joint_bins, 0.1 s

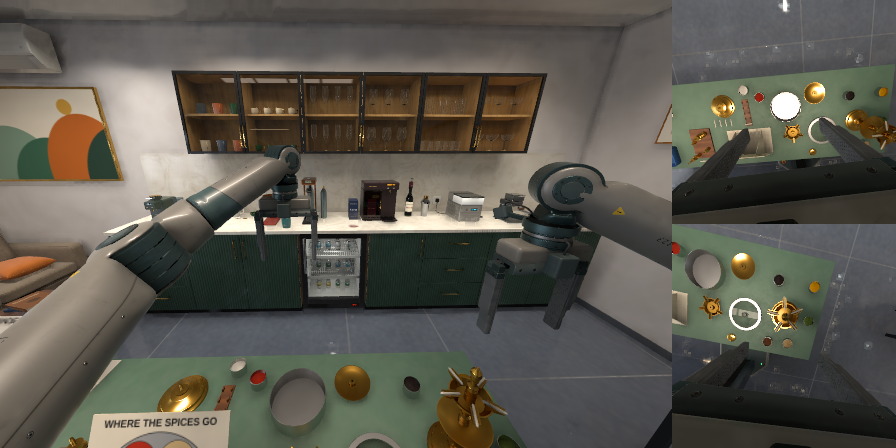R joints 100 66 -68 117 -71 115 -123, 465 -383 511, 0 0 -100, 0 -100 0, 128. L joints 100 8 -67 53 83 -116 45, 733 77 539, 0 0 -100, 0 -100 0, 128. Torso joints 797. Base. Head -5 18. Camera 150 -9 825, 94 -8 -32, -8 -100 0

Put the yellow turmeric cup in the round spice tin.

128 128 128 128 128 128 128 255 128 128 128 128 128 128 128 255 128 138 134 126 128 128
